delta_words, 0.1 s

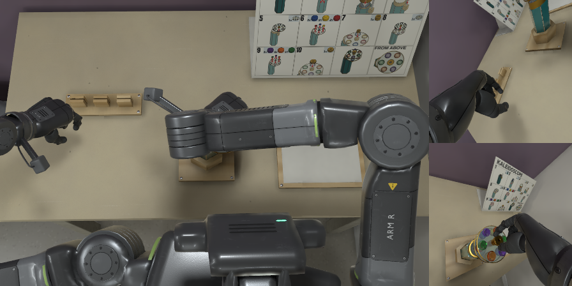R 20 862 319, 0 100 0, 65 0 76, 0, tips 2 36 125, 28 59 126, 6 44 70, -10 41 62, -21 41 56. L -329 963 333, -1 100 0, -66 -1 -76, 13, tips 15 -27 125, 15 -67 125, 7 -44 74, -10 -40 66, -21 -39 60. Base. Camera 1091, 1 95 31, 100 -1 0

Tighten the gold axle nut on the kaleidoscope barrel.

R right 0 close 1t511507498i494493497m500500500r500500500l500500499 L tipaway 0 close 1i500501500m500500500r500500500l500500500
